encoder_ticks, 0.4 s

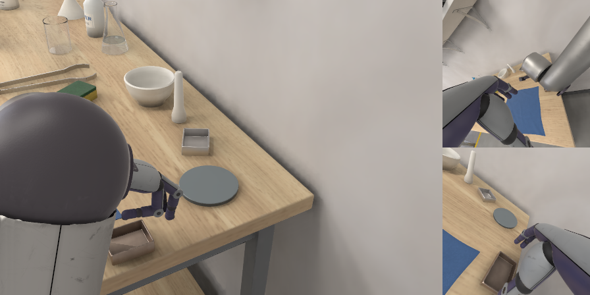R joints -18 21 121 -68 63 125, 491 -266 62, 0 0 -100, 47 -88 0, 98, tips 17 -6 137, 28 108 138, 6 109 138, -11 31 88. L joints -55 13 94 -30 58 32, 391 -28 286, 0 0 -100, -86 50 0, 106, tips 17 12 136, 28 -115 137, 5 -116 138, -18 -116 134. Camera -70 -374 606, 82 -4 -58, -2 -100 4
1839,2284,3423,1275,2760,3465,98,17,-6,137,28,108,138,6,109,138,-11,31,88,1423,2193,3112,1710,2704,2408,106,17,12,136,28,-115,137,5,-116,138,-18,-116,134

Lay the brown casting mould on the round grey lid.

1840,2310,3454,1249,2743,3527,98,17,-6,137,28,108,138,5,109,138,-11,30,88,1423,2193,3112,1709,2704,2408,106,17,12,136,28,-115,137,5,-116,138,-18,-116,134
